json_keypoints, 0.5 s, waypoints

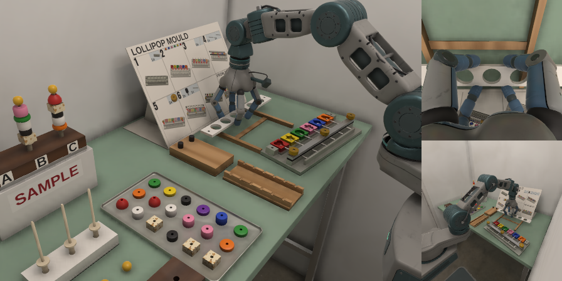R 710 -124 897, 0 0 -100, 69 72 0, 62, tips 0 -40 157, 40 0 157, 0 41 157, -41 0 157. Base. Camera 143 758 1434, 51 -68 -52, -79 -62 4
{"arm": {"points": [710.3, -124.2, 1016.7, 681.7, -153.4, 896.7, 738.7, -94.3, 896.8], "thumb": [0.0, -40.3, 156.8], "index": [40.2, 0.0, 156.8], "middle": [0.0, 40.8, 156.8], "ring": [-40.5, 0.0, 157.2]}, "base": [0.0, 0.0, 0.000]}

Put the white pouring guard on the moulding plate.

{"arm": {"points": [706.4, -125.6, 1022.9, 682.7, -149.2, 902.9, 729.8, -101.2, 903.0], "thumb": [0.0, -26.8, 152.7], "index": [20.1, 0.0, 149.8], "middle": [0.0, 20.6, 149.9], "ring": [-19.5, 0.0, 149.8]}}
